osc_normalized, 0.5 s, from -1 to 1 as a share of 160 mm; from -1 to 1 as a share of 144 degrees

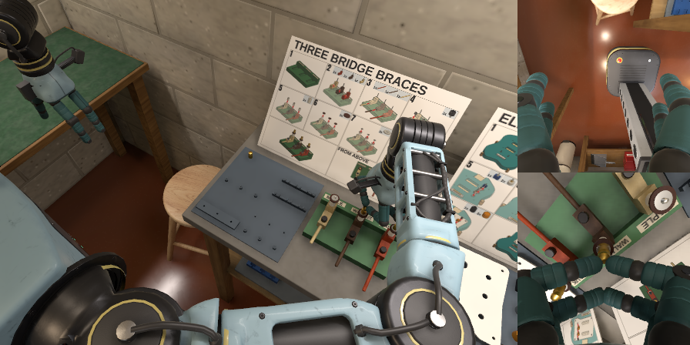R 530 -389 943, -1 0 -100, 68 74 -1, 2, tips 19 -9 108, 19 9 108, -19 5 108, -19 -5 108. L 318 250 1047, 0 0 -100, 0 -100 0, 112, tips 19 66 131, 19 -66 131, -19 -66 131, -19 66 131. Base. Camera 93 -344 1553, 51 29 -81, 52 -86 2

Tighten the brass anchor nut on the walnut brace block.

[-0.001, -0.005, 0.007, 0.000, 0.000, 0.000, 0.85, 0.000, -0.038, 0.014, 0.000, 0.047, 0.018, 0.000, 0.058, 0.020, 0.000, -0.058, 0.020, -0.002, -0.003, 0.001, 0.000, 0.000, 0.000, -1.00, 0.000, 0.000, 0.000, 0.000, 0.000, 0.000, 0.000, 0.000, 0.000, 0.000, 0.000, 0.000, 0.000, 0.000, 0.000]
